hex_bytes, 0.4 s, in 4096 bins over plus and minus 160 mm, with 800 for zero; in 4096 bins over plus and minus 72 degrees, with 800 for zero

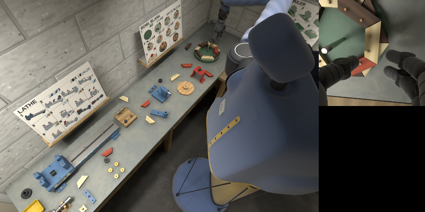R 490 1125 1401, 0 100 2, 59 -2 80, 43, tips 0 -33 176, 15 32 178, -15 32 178. Base. Camera 2106, 0 84 54, 100 0 0

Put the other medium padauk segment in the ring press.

9FD5B865680C8046E8B468007F480D80080F7F9800800800800800800
